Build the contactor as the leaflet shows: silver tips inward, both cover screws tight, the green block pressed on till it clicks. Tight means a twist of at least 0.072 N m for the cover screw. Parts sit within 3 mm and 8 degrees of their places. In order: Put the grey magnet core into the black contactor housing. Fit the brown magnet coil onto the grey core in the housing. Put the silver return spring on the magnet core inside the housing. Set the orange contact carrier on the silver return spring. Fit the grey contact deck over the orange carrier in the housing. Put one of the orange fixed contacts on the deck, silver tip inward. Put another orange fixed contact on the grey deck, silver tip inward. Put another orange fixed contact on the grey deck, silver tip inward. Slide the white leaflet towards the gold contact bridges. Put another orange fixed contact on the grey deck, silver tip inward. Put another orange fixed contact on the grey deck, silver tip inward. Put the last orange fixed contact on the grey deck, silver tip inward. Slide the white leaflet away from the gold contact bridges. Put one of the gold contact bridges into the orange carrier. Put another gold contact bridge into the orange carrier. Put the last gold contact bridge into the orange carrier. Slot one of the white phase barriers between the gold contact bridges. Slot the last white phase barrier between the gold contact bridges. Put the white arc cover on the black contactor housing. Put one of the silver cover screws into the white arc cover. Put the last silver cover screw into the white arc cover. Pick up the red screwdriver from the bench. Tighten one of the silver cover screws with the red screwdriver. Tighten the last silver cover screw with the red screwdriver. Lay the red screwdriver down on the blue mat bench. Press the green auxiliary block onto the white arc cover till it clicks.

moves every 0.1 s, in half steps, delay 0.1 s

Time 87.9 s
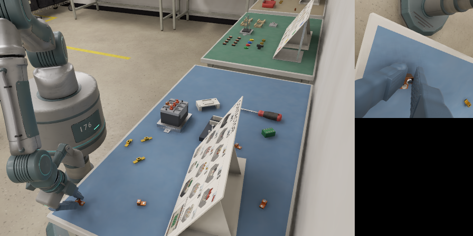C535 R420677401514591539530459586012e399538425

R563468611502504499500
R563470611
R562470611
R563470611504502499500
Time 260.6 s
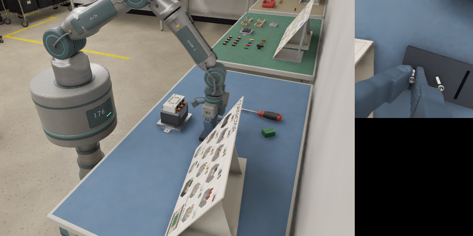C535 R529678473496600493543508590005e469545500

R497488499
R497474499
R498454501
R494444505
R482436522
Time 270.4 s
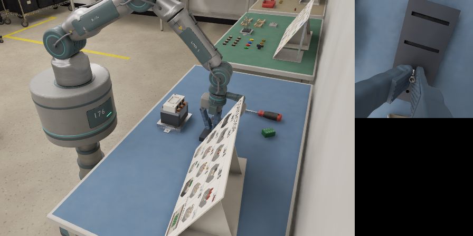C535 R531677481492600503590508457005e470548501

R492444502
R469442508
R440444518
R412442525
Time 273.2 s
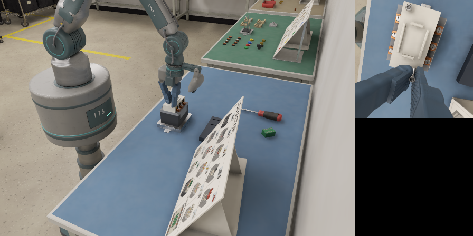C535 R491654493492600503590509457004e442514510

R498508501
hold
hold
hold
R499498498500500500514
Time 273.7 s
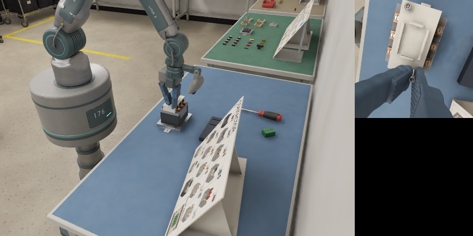C535 R492656494492600503590509457004e443515510

R501498497500500500510
hold
R500498500
hold
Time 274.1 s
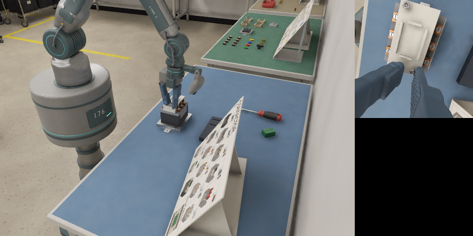C535 R492656493492600503590509457016e443515510

hold
hold
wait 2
R496496500
R496492500
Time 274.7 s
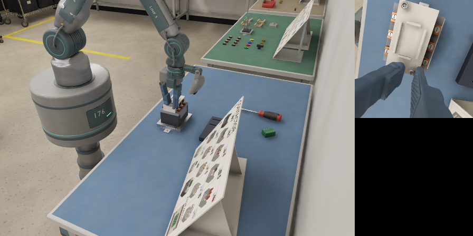C535 R492656493492600503590509457016e443515510

R496484500
R496474502
R496462502
R498456501
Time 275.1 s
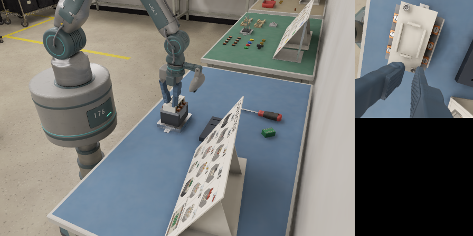C535 R492652493492600503590509457016e442514510

R497468499
hold
hold
hold
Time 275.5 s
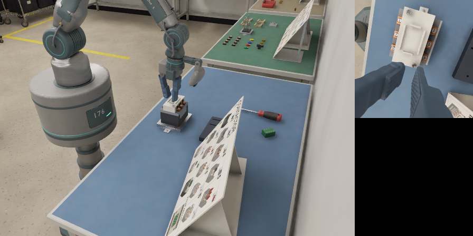C535 R492647493492600503590509457016e438511511

hold
B501503500
B502510500
B504521500
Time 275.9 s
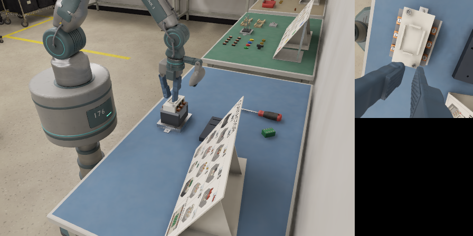C535 R493647493492600503590509457016e439511512

B506533500
B509544500
B511553500
B512560500
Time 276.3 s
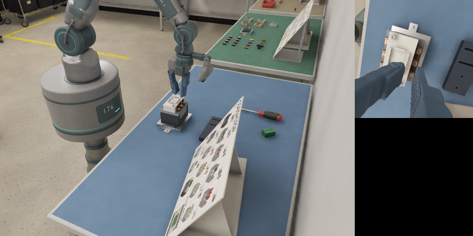C535 R503647504492600503590509457016e447511520

B512566500
B513569500
B514570500
B514569500
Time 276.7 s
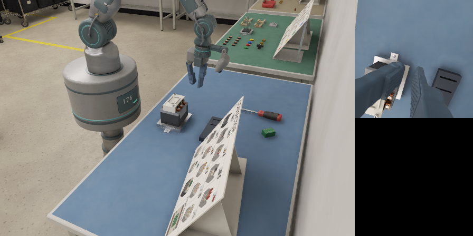C535 R522647524492600503590509457016e465511539

B513565500
B511560500
B510552501
B508543501
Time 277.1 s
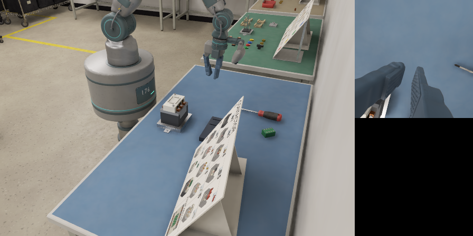C535 R540648543491600503590509457016e484511559

B507532500
B504521500
hold
hold
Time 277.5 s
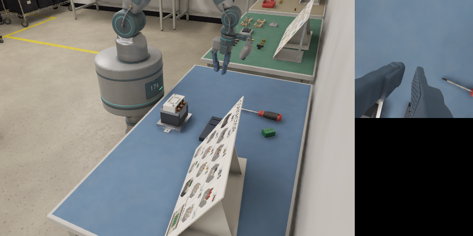C535 R548648552491600503590509457016e494511569

hold
hold
hold
hold
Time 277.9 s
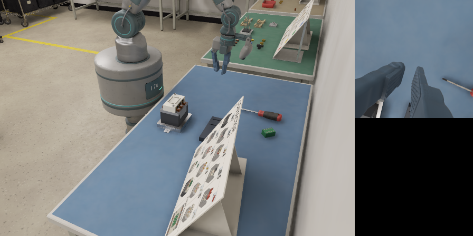C535 R548648552492600503590509457016e494511570

hold
hold
R516504488502486499532
R540514472503470496500
R567524453505452496500
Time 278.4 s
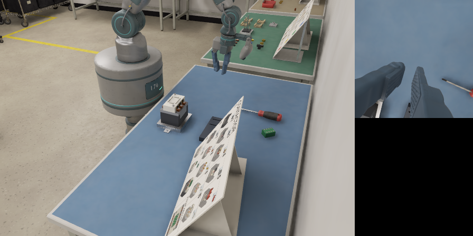C535 R549648551492600503591509460016e495512569

R581530441506438494500
R590534435507430494500
R592534433507428495500
R593534433508428496500
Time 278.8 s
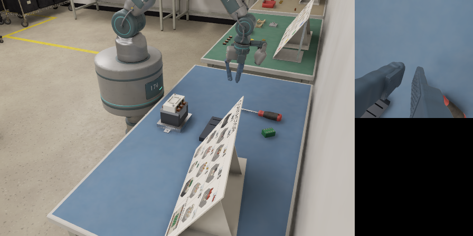C535 R562653542493600505599507493016e506522562

R592534432510428497500
R593534433511428499500
R593534433509428499500
R586532438507432499500
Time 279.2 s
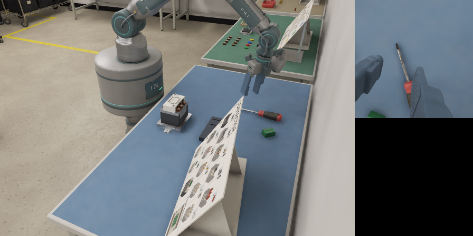C535 R582660528491599508590504543048e520542553

R580530442507438500500
R558530456506452500500
R538532470503468500500
R518520487502484499500
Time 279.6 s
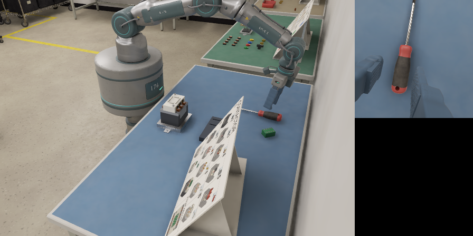C535 R601668515485598510559500581048e530568546

R505508497
hold
hold
hold
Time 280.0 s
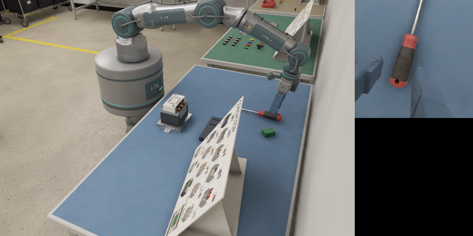C535 R603671513485598510553500585048e532576545

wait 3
R497496502
hold
hold
R496496500
hold
R496500500
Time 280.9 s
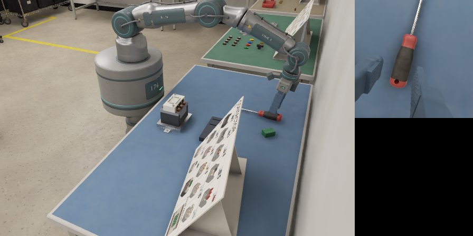C535 R603671513485598510553500585048e532575545

R499508498
R498518497497500499500
R498526497
R496530500
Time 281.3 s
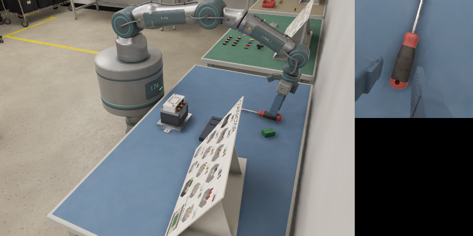C535 R604674512485599509553500585048e532577545

R497532502
R497530502
R498522501
R497512499
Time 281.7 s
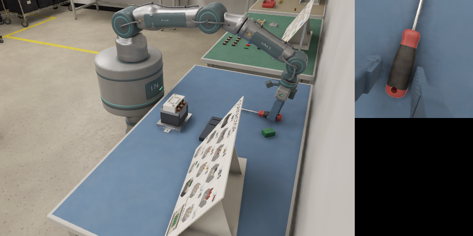C535 R604681512485599509553501585048e533581545

R496508500
R496506500
hold
hold
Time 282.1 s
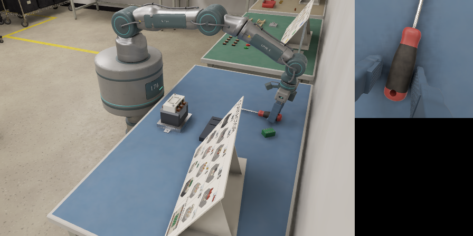C535 R604683512485599509553500585048e533583545

R494496499
R492494495500500500460
R492494495500500500460
R494494499500500500460
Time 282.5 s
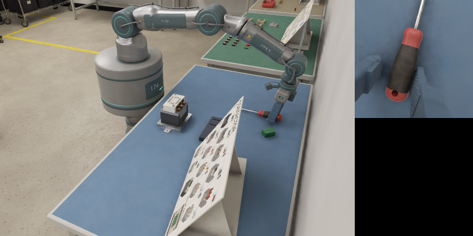C535 R603683512485599509553501585048e533583545

hold
R497496502500500500467
hold
hold
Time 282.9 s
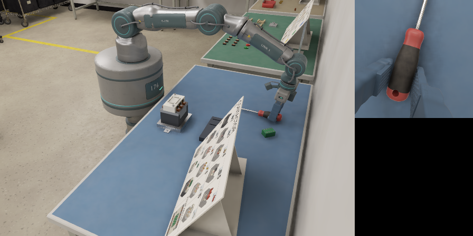C535 R603682512485599509553501585032e533583544

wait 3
R496470500
R494444501499498498500
R481424507497484492500
R463428516494466487500
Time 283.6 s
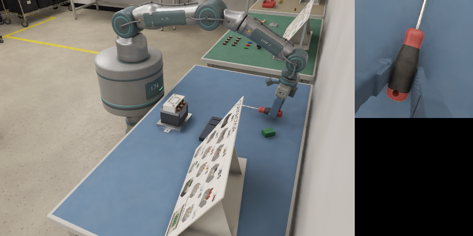C535 R603676512486599508552500585032e532578545

R446434522491450480500
R433444527491440476500
R428452530495436474500
R425454532498434474500
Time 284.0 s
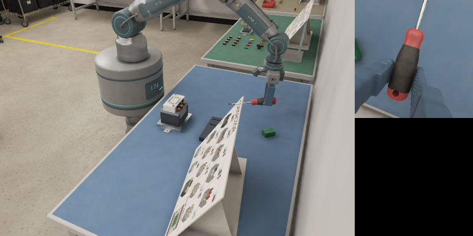C535 R594665516499600500523500597032e522548550

R427454533503434473500
R428454534506434474500
R428454534509434475500
R426454536512434474500
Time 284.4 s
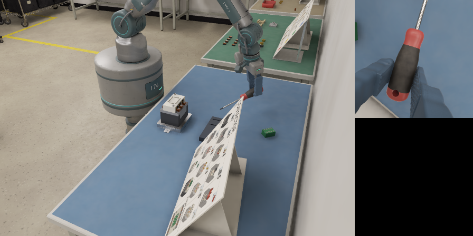C535 R578655523520598506471500596032e507527553

R425452537515432476500
R425454538518432478500
R426456540522432481500
R427460540524434481500
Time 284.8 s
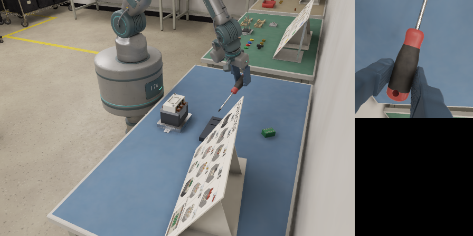C535 R563646531529592527431501573032e493517551

R437488535523444487500
R451524528518458491500
R473550517512474497500
R490552507
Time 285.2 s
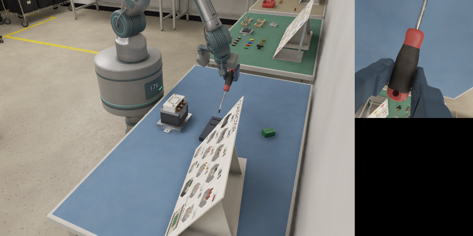C535 R552645536525584548411500546032e490517546

R496534502
hold
R496498502
hold
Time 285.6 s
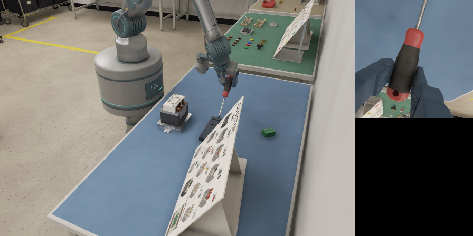C535 R551653537523583551409499542032e494522541

hold
hold
R499498503
R501498502
hold
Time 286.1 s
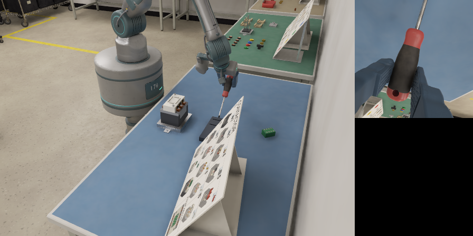C535 R551653537523583551409499542032e494522542

hold
hold
R495494494497500499500
R486488476494500501500
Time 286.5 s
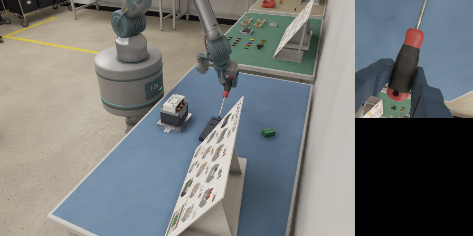C535 R551653537523583551409499542032e494522542

R480482461486502504500
R476478454478502510500
R475476452469500514500
R477474451466500516500
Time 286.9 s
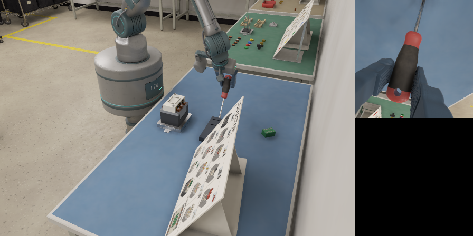C535 R547649529520588542410500543032e490519542

R474478446463500515500
R473482442462500518500
R471488438462500518500
R471494443462500518500
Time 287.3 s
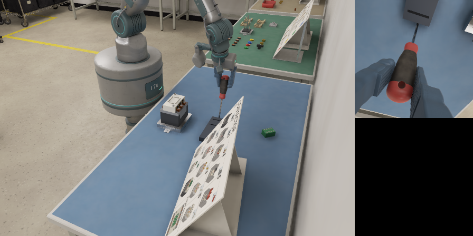C535 R543646520512596525409500542031e487514548

R475498448465500514500
R480504461472500511500
R487506473481500507500
R494506487488500503500
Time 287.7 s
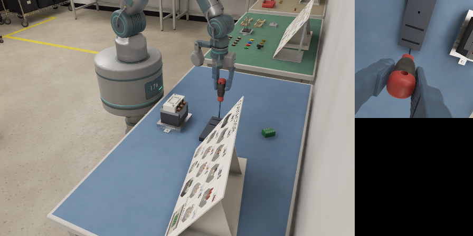C535 R538645510502600505409500542031e486513550

hold
hold
R497506499
R498498501500500500500
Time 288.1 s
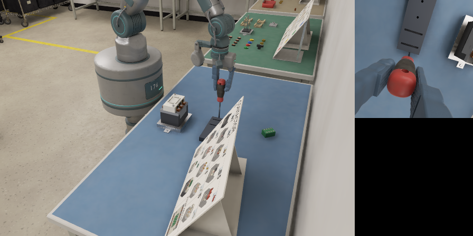C535 R538645509500600501409500542031e486513551

R499498503498500501500
R500496504496500500500
R498486505
R497472504
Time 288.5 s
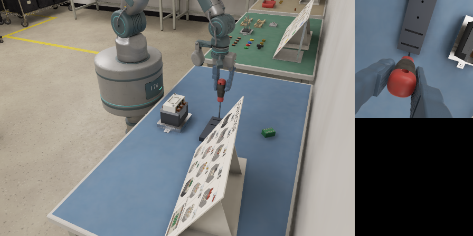C535 R538645509500600500409500542031e486513551

R498458501
R496448502
R478438506500492500500
R454432510498480501500
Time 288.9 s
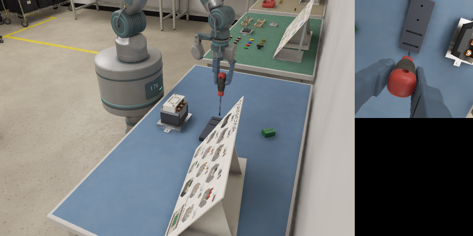C535 R538636509500600499409500542031e482509554

R423430514498468501500
R402430519498458501500
R389432521498452501500
R386432523499450502500
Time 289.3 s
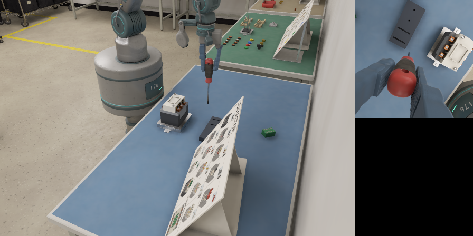C535 R522622512501600498402502519031e468501563

R388434522496450503500
R389436522496450504500
R395454521498452502500
R407476519500458502500
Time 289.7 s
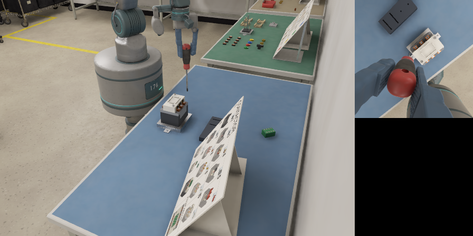C535 R499610516502600497401502483031e449495579

R440510512500474502500
R474532505
R496532501
R500514500499498502500
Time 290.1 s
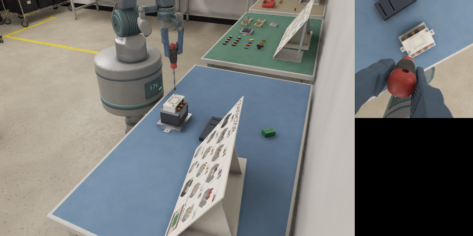C535 R489613518502600497405501468031e443495585

hold
R496496505
hold
hold
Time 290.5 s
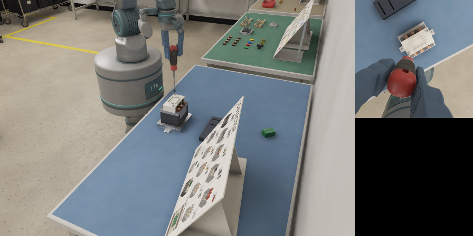C535 R489613518502600497405501467031e443495584

R499500504
R500504506
R499506508
R501504509
